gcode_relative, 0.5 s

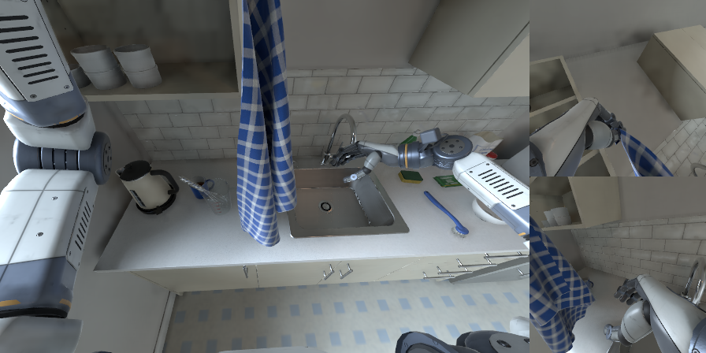R 458 -239 1295, -13 70 -70, 96 27 9, 50, tips 15 14 124, 21 79 126, 4 79 126, -12 80 122, -28 81 109. L 440 -3 1699, 66 -52 -54, -48 27 -84, 0, tips 13 -46 124, 22 -51 126, 3 -48 126, -13 -47 122, -28 -49 109. Head -3 48. Camera 118 -4 1661, 66 -3 -75, -5 -100 0

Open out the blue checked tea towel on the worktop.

T1 G91 G1 X0.0 Y0.0 Z0.0 A0.0 B0.0 C0.0 S50.2
T2 G91 G1 X-8.4 Y1.7 Z57.0 A8.0 B-9.2 C-2.1 S0.0
